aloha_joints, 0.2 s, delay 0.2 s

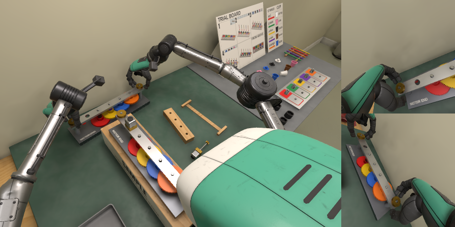R joints 128 30 -95 61 104 -63 -6, 734 -126 94, 0 -1 -100, 80 60 -1, 38, tips 15 20 124, 24 73 125, 6 73 125, -10 41 66, -21 40 59. L joints 127 36 -91 82 69 -82 63, 702 164 91, 0 -1 -100, -96 -28 0, 39, tips 15 -20 124, 23 -73 125, 6 -74 125, -10 -41 66, -22 -40 59. Torso joints 84. Base. Camera 202 189 621, 48 -46 -75, -62 -78 8
[2.215, 0.623, -1.586, 1.429, 1.205, -1.436, 1.096, 0.41, 0.015, -0.020, 0.124, 0.023, -0.073, 0.125, 0.006, -0.074, 0.125, -0.010, -0.041, 0.066, -0.022, -0.040, 0.059, 2.227, 0.525, -1.655, 1.067, 1.818, -1.106, -0.105, 0.40, 0.015, 0.020, 0.124, 0.024, 0.073, 0.125, 0.006, 0.073, 0.125, -0.010, 0.041, 0.066, -0.021, 0.040, 0.059, 0.084, 0.000, 0.000, 0.000]

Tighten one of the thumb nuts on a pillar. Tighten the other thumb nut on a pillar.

[2.263, 0.461, -1.652, 1.284, 1.177, -1.672, 1.474, 0.41, 0.015, -0.020, 0.124, 0.023, -0.073, 0.125, 0.006, -0.074, 0.126, -0.010, -0.041, 0.066, -0.022, -0.040, 0.058, 2.172, 0.405, -1.553, 0.761, 2.042, -1.290, -0.692, 0.40, 0.015, 0.020, 0.124, 0.024, 0.073, 0.125, 0.006, 0.073, 0.125, -0.010, 0.041, 0.066, -0.021, 0.039, 0.058, 0.081, 0.000, 0.000, 0.000]
